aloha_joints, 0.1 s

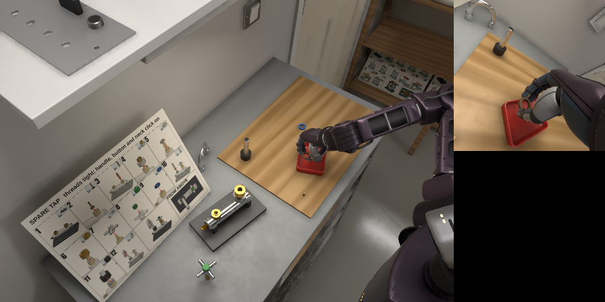R joints 118 76 -129 133 -130 71 -94, 430 -286 88, 0 1 -100, 94 -35 0, 19, tips 13 22 105, 20 53 106, 6 54 105, -8 35 50, -18 34 45. Torso joints 692. Base. Camera 193 365 965, 39 -47 -79, -78 -63 -1
[2.068, 1.319, -2.243, 2.316, -2.273, 1.238, -1.638, 0.24, 0.013, 0.022, 0.105, 0.020, 0.053, 0.106, 0.006, 0.054, 0.105, -0.008, 0.035, 0.050, -0.018, 0.034, 0.045, 0.692, 0.000, 0.000, 0.000]

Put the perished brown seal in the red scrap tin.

[1.976, 1.416, -2.208, 2.294, -2.339, 1.234, -1.661, 0.05, 0.014, 0.029, 0.104, 0.020, 0.049, 0.105, 0.005, 0.052, 0.104, -0.008, 0.035, 0.050, -0.018, 0.034, 0.045, 0.692, 0.000, 0.000, 0.000]
